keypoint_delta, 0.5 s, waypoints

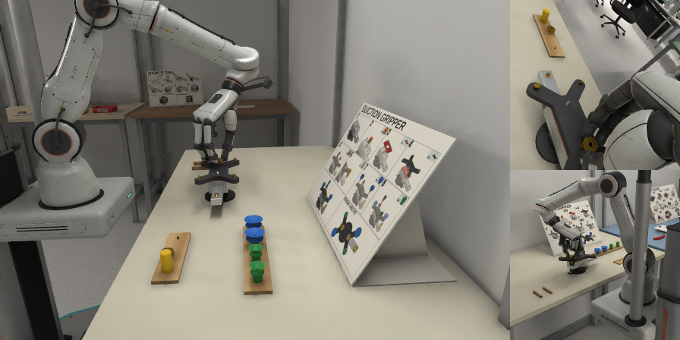R -112 293 1018, 1 100 -1, -73 0 -68, 16, tips 20 48 176, 33 86 177, 9 85 177, -14 57 83, -30 57 75. Base. Camera 1253, -1 31 95, 100 2 0

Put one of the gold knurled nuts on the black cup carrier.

R503500498490501468503501532t503513496i499494498m500494498r500502497l500501497 B500500500
